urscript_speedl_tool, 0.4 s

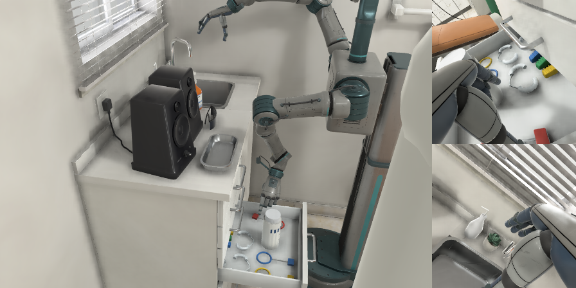R -17 433 1581, -21 98 -4, -97 -20 16, 93, tips 15 -10 122, 21 103 119, 4 105 123, -13 105 119, -28 102 98. L 196 1052 1198, -24 97 4, 20 1 98, 65, tips 15 10 122, 16 -103 119, 6 -37 88, -9 -32 84, -19 -33 75. Camera 1161, 0 53 85, 100 0 0

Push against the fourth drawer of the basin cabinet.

speedl(in_tool([0.000, 0.000, 0.000, 0.00, 0.00, 0.00]), a=5) # right
rq_move(0) # right
set_thumb([0.000, 0.000, 0.000]) # right
set_index([0.000, 0.000, 0.000]) # right
set_middle([0.000, 0.000, 0.000]) # right
set_ring([0.000, 0.000, 0.000]) # right
set_little([0.000, 0.000, 0.000]) # right
speedl(in_tool([-0.031, -0.026, 0.064, 0.00, 0.00, 0.00]), a=5) # left
rq_move(76) # left
set_thumb([0.000, 0.000, 0.000]) # left
set_index([0.000, 0.000, 0.000]) # left
set_middle([0.000, 0.000, 0.000]) # left
set_ring([-0.001, 0.002, -0.008]) # left
set_little([0.001, 0.003, -0.008]) # left
